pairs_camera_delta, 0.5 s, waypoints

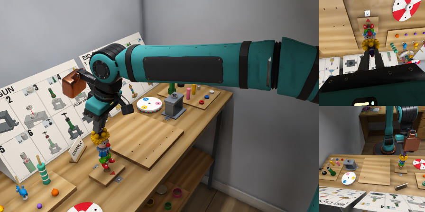R -181 61 760, -28 74 61, -41 48 -78, 16. Camera 645, -1 -84 -54

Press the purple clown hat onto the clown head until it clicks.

position x=+0 y=-1 z=-2 rotation rx=-0.1 ry=+0.1 rz=-0.1 grip=+14
